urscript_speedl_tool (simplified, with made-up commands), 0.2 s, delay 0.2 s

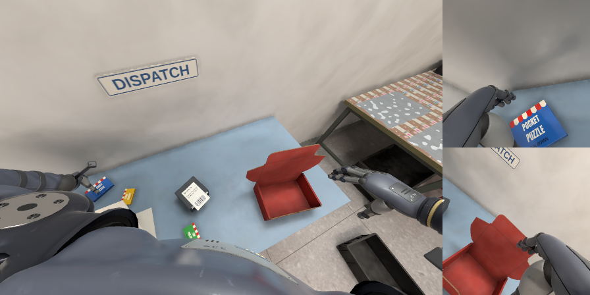R 357 418 131, -7 98 20, -40 -21 89, 96, tips 15 -12 123, 21 106 124, 4 107 125, -12 107 122, -28 104 102. L -642 698 266, 0 100 0, 82 0 -58, 96, tips 15 12 123, 21 -106 124, 4 -106 125, -12 -107 122, -28 -103 103. Base. Camera 1569, 0 82 57, 100 0 0

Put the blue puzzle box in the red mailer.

right: speedl(in_tool([0.000, 0.000, 0.000, 0.00, 0.00, 0.00]), a=5)
right: rq_move(0)
right: set_thumb([0.000, 0.000, 0.000])
right: set_index([0.000, 0.000, 0.000])
right: set_middle([0.000, 0.000, 0.000])
right: set_ring([0.000, 0.000, 0.000])
right: set_little([0.000, 0.000, 0.000])
left: speedl(in_tool([0.000, 0.000, 0.000, 0.00, 0.00, 0.00]), a=5)
left: rq_move(0)
left: set_thumb([0.000, 0.000, 0.000])
left: set_index([0.000, 0.000, 0.000])
left: set_middle([0.000, 0.000, 0.000])
left: set_ring([0.000, 0.000, 0.000])
left: set_little([0.000, 0.000, 0.000])
set_base([0.000, 0.000, 0.00])
